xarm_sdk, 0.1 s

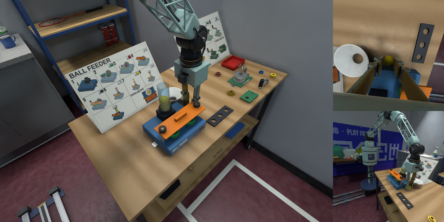R 992 140 40, 0 0 -100, -1 -100 0, 38. Base. Camera 525 -275 626, 44 57 -70, 74 -67 -8
arm.set_servo_cartesian([992.3, 140.0, 40.1, -179.9, -0.2, -0.7])
arm.set_gripper_position(182)
base.move(0.0, 0.0, 0.0)

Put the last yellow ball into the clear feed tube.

arm.set_servo_cartesian([991.3, 139.9, 70.1, -179.9, -0.2, -0.7])
arm.set_gripper_position(135)
